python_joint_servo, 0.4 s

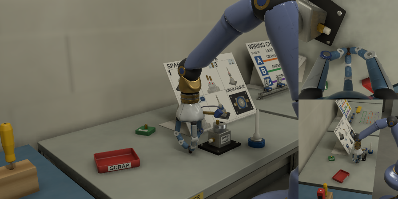R joints 31 22 9 110 -4 49 -89, 450 -167 28, 0 0 -100, 36 93 0, 10, tips 0 -11 146, 12 6 147, -12 7 146. Torso joints 456. Camera 57 733 443, 50 -83 -25, -86 -51 -4
arm.servo_j([0.542, 0.383, 0.162, 1.913, -0.076, 0.858, -1.547])
arm.gripper.move(0.010)
arm.move_thumb(0.000, -0.011, 0.146)
arm.move_index(0.012, 0.006, 0.147)
arm.move_middle(-0.012, 0.007, 0.146)
torso.move(0.456)

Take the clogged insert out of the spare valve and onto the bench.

arm.servo_j([0.542, 0.383, 0.162, 1.914, -0.077, 0.856, -1.546])
arm.gripper.move(0.027)
arm.move_thumb(0.000, -0.022, 0.147)
arm.move_index(0.019, 0.012, 0.147)
arm.move_middle(-0.021, 0.013, 0.147)
